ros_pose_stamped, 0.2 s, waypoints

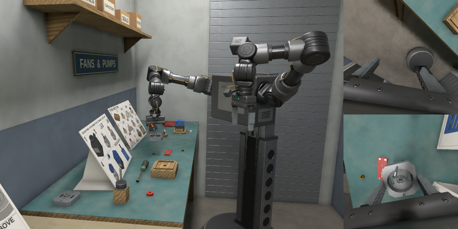R 477 -281 915, 0 0 -100, 95 -30 0, 80. L 427 372 1102, 0 0 -100, -26 -97 0, 110. Base. Camera 1228 1126 1344, -52 -84 -19, -85 53 0
right_pose: {position: {x: 0.4772, y: -0.2807, z: 0.9149}, orientation: {x: 0.806, y: 0.592, z: 0.001, w: 0.001}}
right_gripper: {position: 0.0796}
left_pose: {position: {x: 0.4267, y: 0.3721, z: 1.1024}, orientation: {x: 0.992, y: -0.129, z: -0.001, w: 0.000}}
left_gripper: {position: 0.1100}
base: {forward: 0.0000, left: 0.0000, turn_left: 0.000}

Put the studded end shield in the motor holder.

right_pose: {position: {x: 0.5003, y: -0.2244, z: 0.9349}, orientation: {x: 0.809, y: 0.588, z: 0.002, w: 0.000}}
right_gripper: {position: 0.0698}
left_pose: {position: {x: 0.4266, y: 0.3719, z: 1.1011}, orientation: {x: 0.992, y: -0.129, z: -0.001, w: 0.001}}
base: {forward: 0.0006, left: 0.0000, turn_left: 0.000}
